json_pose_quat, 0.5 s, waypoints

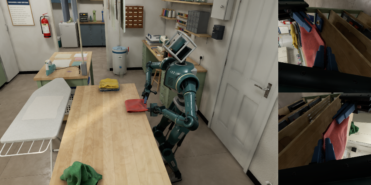R 310 -68 885, 33 83 -45, -5 49 87, 6. L 309 45 882, 33 -83 -45, 5 49 -87, 6. Base. Camera 675 1443 1790, -18 -87 -46, -98 19 2
{"right": {"position": [0.310, -0.068, 0.885], "rotation": [0.158, 0.066, 0.848, 0.502], "gripper": 0.006}, "left": {"position": [0.309, 0.045, 0.882], "rotation": [0.157, -0.065, 0.850, -0.499], "gripper": 0.006}, "base": [0.000, 0.000, 0.000]}

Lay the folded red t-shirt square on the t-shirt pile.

{"right": {"position": [0.335, -0.066, 0.966], "rotation": [0.008, 0.304, 0.804, 0.512], "gripper": 0.000}, "left": {"position": [0.334, 0.043, 0.966], "rotation": [0.004, -0.303, 0.804, -0.512], "gripper": 0.000}}
